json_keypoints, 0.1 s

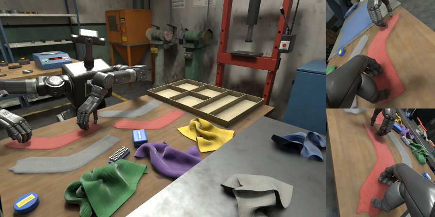R 403 -487 826, 0 0 -100, 76 65 0, 46, tips 15 17 124, 21 77 125, 4 78 125, -12 78 122, -28 80 109. L 510 -229 827, 0 0 -100, -10 99 0, 46, tips 15 -17 124, 21 -78 126, 4 -77 125, -12 -78 122, -28 -80 109. Base. Camera 1329 -550 1272, -64 65 -42, 72 70 -2
{"right": {"points": [403.2, -487.0, 946.1, 378.1, -508.7, 826.2, 427.9, -465.7, 826.0], "thumb": [15.0, 16.6, 124.4], "index": [20.6, 77.1, 125.2], "middle": [4.3, 77.6, 125.0], "ring": [-12.2, 78.4, 121.7], "little": [-27.6, 80.2, 109.4]}, "left": {"points": [510.9, -229.6, 946.5, 506.9, -196.6, 826.6, 513.8, -262.0, 826.4], "thumb": [15.0, -16.6, 124.3], "index": [20.8, -77.6, 125.8], "middle": [4.1, -77.2, 125.3], "ring": [-12.1, -78.0, 121.6], "little": [-27.9, -80.0, 108.9]}, "base": [0.0, 0.0, 0.000]}

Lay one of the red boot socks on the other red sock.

{"right": {"points": [402.9, -487.8, 938.0, 377.8, -509.5, 818.1, 427.6, -466.5, 817.9], "thumb": [15.2, 16.2, 124.4], "index": [20.6, 76.7, 125.1], "middle": [4.2, 77.6, 125.0], "ring": [-12.3, 78.4, 121.6], "little": [-27.5, 80.2, 109.4]}, "left": {"points": [510.8, -229.6, 939.6, 506.9, -196.9, 819.7, 513.8, -262.1, 819.6], "thumb": [15.1, -16.4, 124.3], "index": [20.7, -77.8, 125.8], "middle": [4.1, -77.3, 125.4], "ring": [-12.1, -78.2, 121.6], "little": [-27.9, -79.8, 108.9]}}
